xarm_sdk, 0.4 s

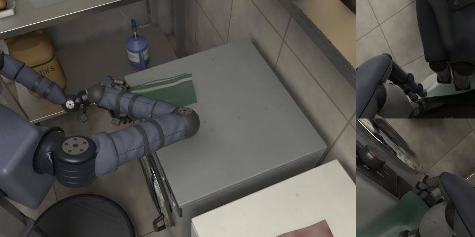R 447 -155 13, 73 -46 -51, -33 41 -85, 67, tips 15 8 126, 24 91 125, 7 90 126, -10 40 66, -22 39 60. L 517 -88 13, 53 -67 -53, -46 30 -84, 2, tips 14 -29 124, 23 -45 124, 4 -47 126, -10 -43 56, -22 -42 51. Camera -197 -629 1136, 50 23 -84, 39 -92 -2
right.set_servo_cartesian([446.5, -154.6, 13.2, -120.9, 8.3, -127.4])
right.set_gripper_position(594)
right.move_thumb(15.3, 8.5, 126.0)
right.move_index(23.6, 90.8, 125.5)
right.move_middle(6.5, 90.4, 125.8)
right.move_ring(-9.8, 40.1, 66.3)
right.move_little(-21.6, 39.2, 59.9)
left.set_servo_cartesian([516.9, -87.9, 13.3, -122.2, -8.3, -136.4])
left.set_gripper_position(19)
left.move_thumb(13.6, -28.8, 123.8)
left.move_index(23.4, -44.6, 123.8)
left.move_middle(4.1, -47.3, 125.8)
left.move_ring(-9.9, -42.6, 56.2)
left.move_little(-21.9, -41.9, 50.9)

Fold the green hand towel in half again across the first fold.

right.set_servo_cartesian([446.5, -154.0, 10.1, -120.9, 8.3, -127.4])
right.set_gripper_position(654)
right.move_thumb(14.8, 2.2, 124.2)
right.move_index(23.7, 91.4, 125.4)
right.move_middle(6.5, 91.4, 125.7)
right.move_ring(-9.9, 40.2, 65.6)
right.move_little(-21.4, 38.9, 59.8)
left.set_servo_cartesian([517.0, -87.0, 11.1, -122.5, -8.5, -136.2])
left.set_gripper_position(0)
left.move_thumb(15.8, -40.2, 121.0)
left.move_index(21.3, -40.5, 122.3)
left.move_middle(4.9, -39.2, 121.3)
left.move_ring(-10.0, -42.2, 56.5)
left.move_little(-21.5, -41.9, 51.1)
